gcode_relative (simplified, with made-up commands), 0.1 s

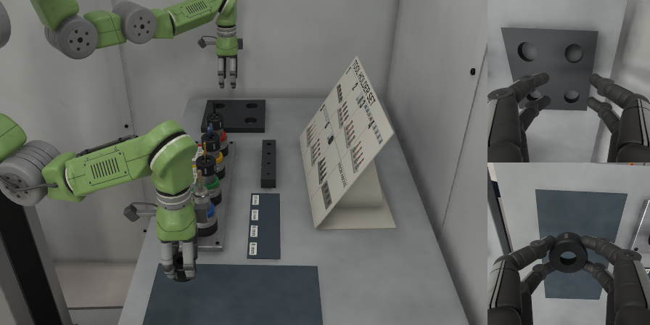R 408 -309 127, 0 -1 -100, 0 100 -1, 30, tips 19 -24 145, 18 23 145, -18 22 145, -18 -23 145. L 483 522 121, -1 0 -100, 6 100 0, 51, tips 18 34 147, 18 -34 147, -18 -34 147, -18 34 146. Base. Camera 532 -1003 812, 0 83 -55, 100 -1 -3

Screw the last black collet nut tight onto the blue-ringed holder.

T1 G91 G1 X12.2 Y16.1 Z15.8 A0.4 B0.1 C10.6 S15.4
T1 M100 (middle) 0.0 0.8 0.9
T1 M100 (ring) 0.0 -0.7 0.9
T2 G91 G1 X0.0 Y0.0 Z0.0 A0.0 B0.0 C0.0 S51.5
